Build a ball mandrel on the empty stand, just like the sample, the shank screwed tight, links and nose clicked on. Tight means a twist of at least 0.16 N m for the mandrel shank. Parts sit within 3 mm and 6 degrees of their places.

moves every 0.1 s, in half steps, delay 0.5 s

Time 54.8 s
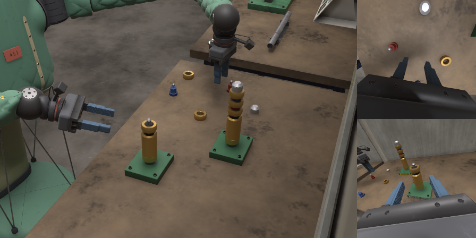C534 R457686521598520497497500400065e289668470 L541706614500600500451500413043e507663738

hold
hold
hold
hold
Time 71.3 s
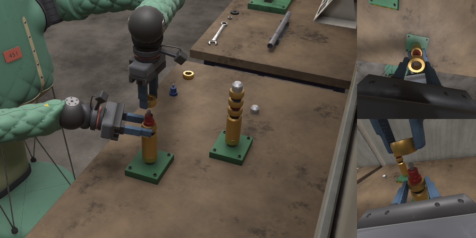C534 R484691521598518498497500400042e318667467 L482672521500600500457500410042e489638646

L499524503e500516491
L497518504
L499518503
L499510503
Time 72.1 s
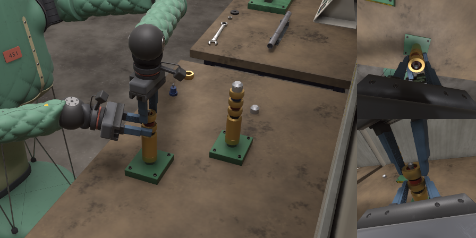C534 R484691521598518498497500400042e318667467 L482684521500600500457500410042e491644646

hold
hold
hold
hold
hold
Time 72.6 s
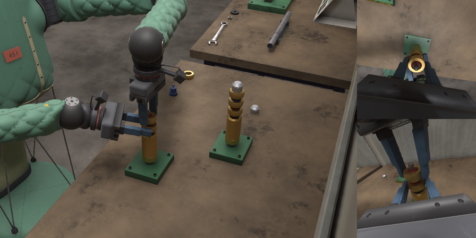C534 R484691521598518498497500400042e318667467 L482685521500600500457500410048e491645646

L500472504
L500446509500500500495
L504426528e495470507
L507430553500500500494e507470533
L514458586e527488565
L518496607e541512587
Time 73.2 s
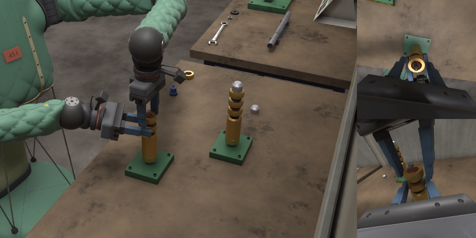C534 R484691521598518498497500400042e318667467 L482684521500600500457500410057e491645646

L522524614e545526594
L519536613e543530597
L516542610e537534596
L517546609500500500497e533536596
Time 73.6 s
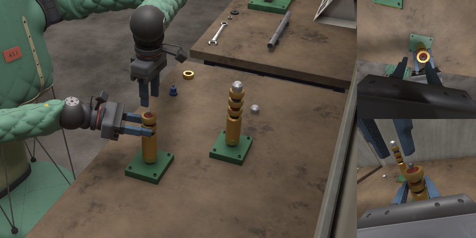C534 R484691521598518498497500400042e318667467 L483672531500600500457500410046e494638655

L517550609e529538598
L516550608e525540594
L516550608e521540598
L517550609e516542599
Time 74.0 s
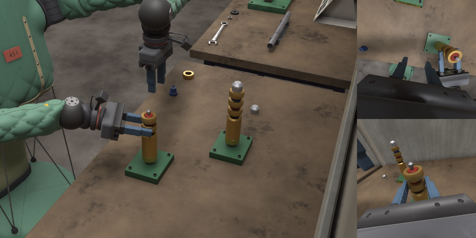C534 R484691521598518498497500400042e318667467 L487678553500600500457500410046e502642677

L518548607e511540597
L517552609e505540600
L518550607e501538600
L517550609e496542600
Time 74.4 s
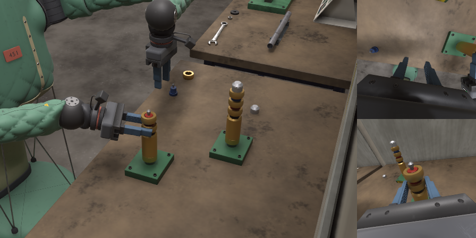C534 R484691521598518498497500400042e318667467 L491689575501600499457500410043e507649700

L518548607e491536599
L515546601
L513536582
L509528561
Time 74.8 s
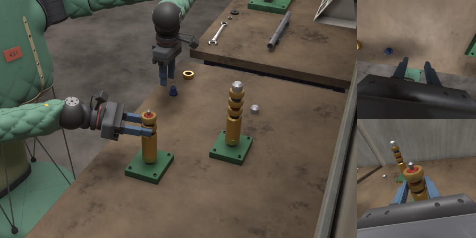C534 R484691521598518497497500400042e318667467 L494700597501600500457500410043e508656722

L503512530
hold
hold
hold
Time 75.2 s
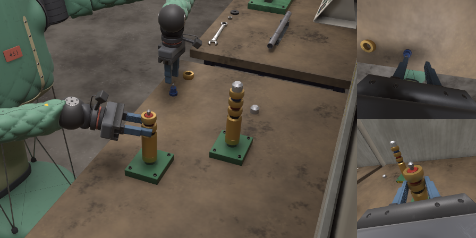C534 R484691521598518497497500400042e317667467 L497709617500600500457500410043e505662743

hold
hold
L500498500
hold
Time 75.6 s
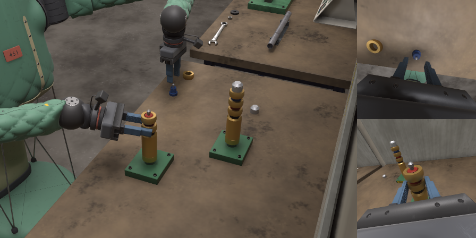C534 R484691521598518497497500400042e318667467 L498711621500600500457500410043e504664746

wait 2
L498514501
L498530501
L499542503
L499544503e503520494
L499540503e503516496
